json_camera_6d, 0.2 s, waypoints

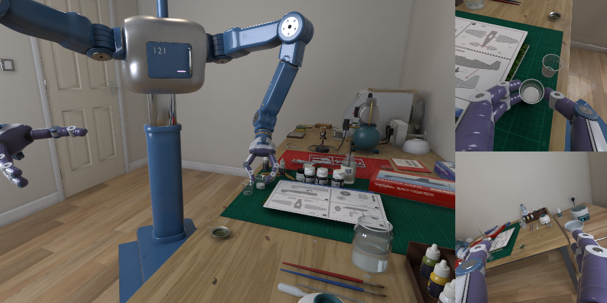R -343 1 512, 95 21 -24, -32 58 -75, 126, tips 0 -75 146, 12 74 147, -12 74 147. L 110 88 872, -12 87 -47, -99 -5 16, 31, tips 0 26 145, 12 -23 146, -12 -22 146. Camera 1086, 0 -97 -26
{"right": {"position": [-0.343, 0.001, 0.512], "rotation": [0.021, -0.785, -0.620, -0.317, 0.582, -0.749], "gripper": 0.126, "thumb": [0.000, -0.075, 0.146], "index": [0.012, 0.074, 0.147], "middle": [-0.012, 0.074, 0.147]}, "left": {"position": [0.110, 0.088, 0.872], "rotation": [-0.117, -0.487, -0.866, -0.986, -0.047, 0.160], "gripper": 0.031, "thumb": [0.000, 0.026, 0.145], "index": [0.012, -0.023, 0.146], "middle": [-0.012, -0.022, 0.146]}}

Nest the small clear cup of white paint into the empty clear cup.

{"right": {"position": [-0.343, 0.001, 0.512], "rotation": [0.021, -0.785, -0.620, -0.317, 0.582, -0.749], "gripper": 0.126, "thumb": [0.000, -0.075, 0.146], "index": [0.012, 0.074, 0.147], "middle": [-0.012, 0.074, 0.147]}, "left": {"position": [0.110, 0.088, 0.872], "rotation": [-0.118, -0.487, -0.865, -0.986, -0.048, 0.161], "gripper": 0.028, "thumb": [0.000, 0.024, 0.145], "index": [0.012, -0.022, 0.146], "middle": [-0.012, -0.022, 0.146]}}
